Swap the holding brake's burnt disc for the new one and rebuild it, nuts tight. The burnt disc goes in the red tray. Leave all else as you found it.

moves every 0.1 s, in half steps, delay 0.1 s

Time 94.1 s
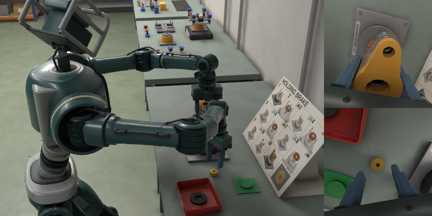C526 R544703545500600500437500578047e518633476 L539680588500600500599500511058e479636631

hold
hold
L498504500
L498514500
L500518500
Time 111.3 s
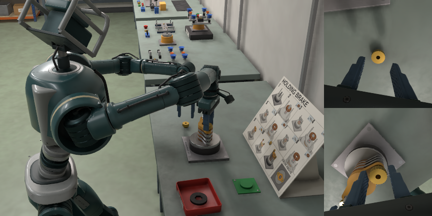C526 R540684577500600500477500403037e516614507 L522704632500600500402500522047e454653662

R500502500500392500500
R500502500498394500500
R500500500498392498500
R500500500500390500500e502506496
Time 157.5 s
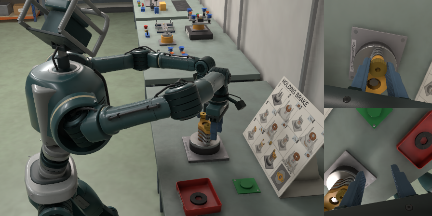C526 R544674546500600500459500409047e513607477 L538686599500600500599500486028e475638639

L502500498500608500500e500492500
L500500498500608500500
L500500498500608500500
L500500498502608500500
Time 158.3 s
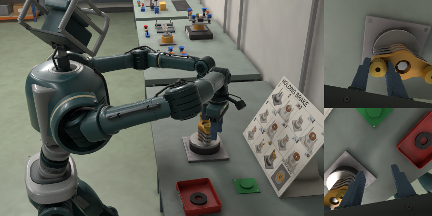C526 R544674546500600500459500409047e513607477 L538686599500600499484499401028e475637640

hold
hold
hold
L500500500500504500519
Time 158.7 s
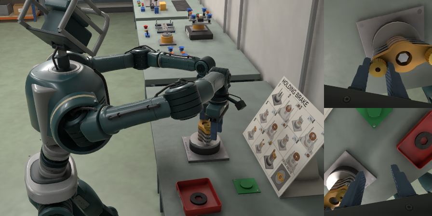C526 R544674546500600500459500409047e513607477 L538686599500600500466499406028e475637639

hold
hold
hold
L500488500
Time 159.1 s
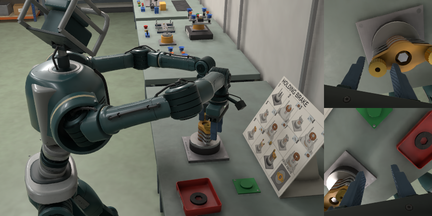C526 R544674546500600500459500409047e513607477 L538686599499600499465499406047e475637640

L500466500
L497452506500494500533
L490452519500484500500
R499500514 L480464542500464500500
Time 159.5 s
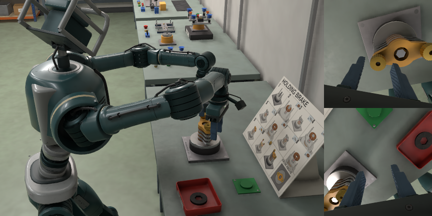C526 R544674546500600500459501409047e513607477 L538679600500600500468500405052e475633641

R495500540 L468482568500442500500e463486557
R492502572 L461494585500428500500e450492570
R489502599 L456498593500420500500
R489504609 L458498589500422500500
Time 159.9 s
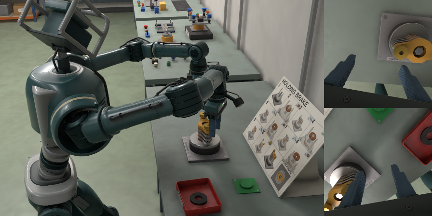C526 R543674557500600500459500409047e515608490 L530675615500600500513500401080e465632655

R487508601 L463500577498434500500
R491518576 L473498558500448500500
R494534544 L480498540500464502500
R498544518500500500500 L488500523500478502500
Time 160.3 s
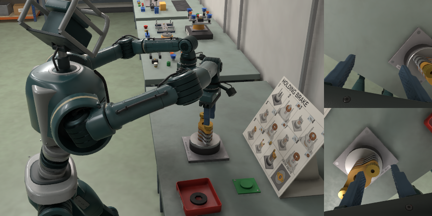C526 R540677576500600500459500409047e515611506 L523675630501600500556500417080e456633663

R502544504
R502534500500500498460 L500500502
R500516498500500498460
R500502500500500500460
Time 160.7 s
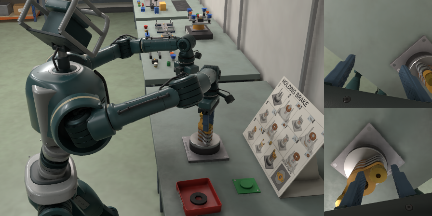C526 R540685577500600500459500409038e516614507 L522675633500600500561500421080e455633664

R500498500500500500466
hold
hold
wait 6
R500496500502538500500
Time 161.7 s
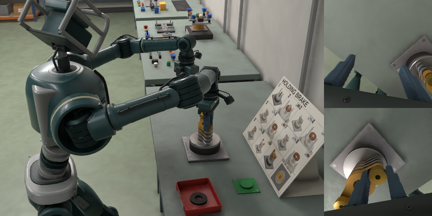C526 R540685577500600500459500409029e516614507 L522675632500600500561500420080e455633664

R500496500502578500500
R500498500500594500500e493480507
R500498500500592500500
R500498500502594500500
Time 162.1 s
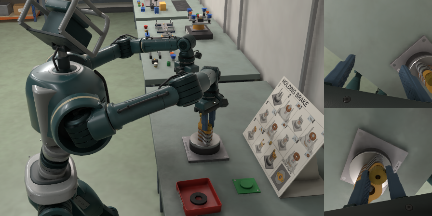C526 R540685577500600500418500442028e515611508 L522675632500600500561500420080e455633664

R500498500500590500500
R500498500500558500500
hold
hold
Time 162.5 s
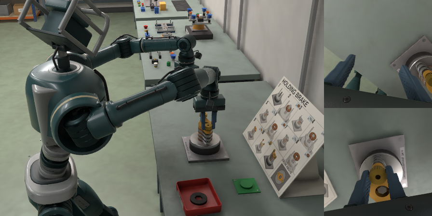C526 R540685577500600500401500487028e514610509 L522675632500600500561500420080e455633664

hold
R500498500500504500519
hold
hold
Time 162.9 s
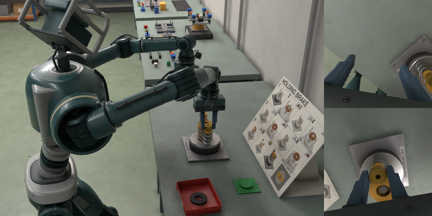C526 R540685577500600500401500489040e514609509 L522675632500600500561500420080e455633664

hold
hold
hold
R500488500
R500464500
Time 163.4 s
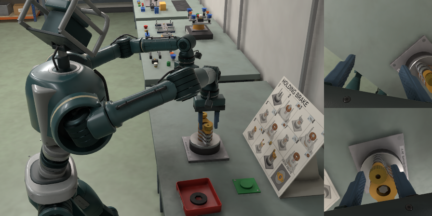C526 R540685577500600500401500489047e514609509 L522675632500600500561500420080e455633664

R501450490500500500533
R502452472
R507468444
R511484415
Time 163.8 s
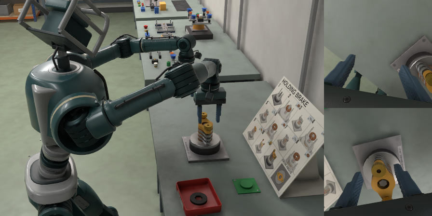C526 R540675573500600500401500489066e513604502 L522675633500600500561500420080e455633664

R511494399
R511498399
R509498416
R507498440
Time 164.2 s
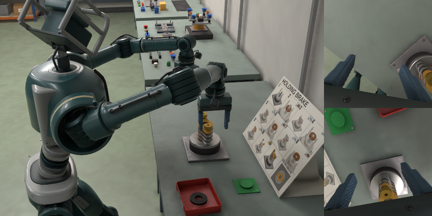C526 R543674552500600500401500489080e512602483 L522675632500600500561500420080e455633664

R503500464
R501502486
R500500498
hold
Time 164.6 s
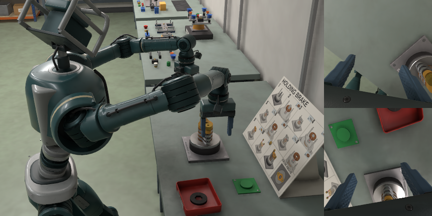C526 R544674545500600500401500489080e511603479 L522675632500600500561500420080e455633664

hold
hold
hold
R500502500
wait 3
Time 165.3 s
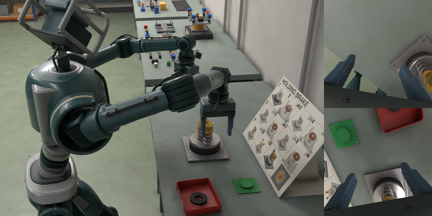C526 R544674546500600499401500489080e511603479 L522675632500600500561500420080e455633664

hold
hold
hold
hold
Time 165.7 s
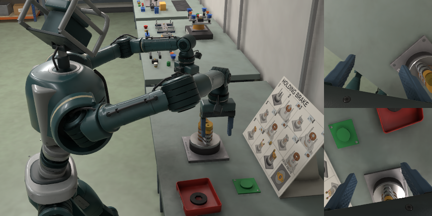C526 R544674545500600499401500489080e511603479 L522675632500600500561500420080e455633664

hold
hold
hold
hold
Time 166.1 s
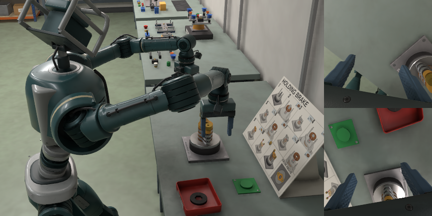C526 R544674545500600499401500489080e511603479 L522675632500600500561500420080e455633664

done
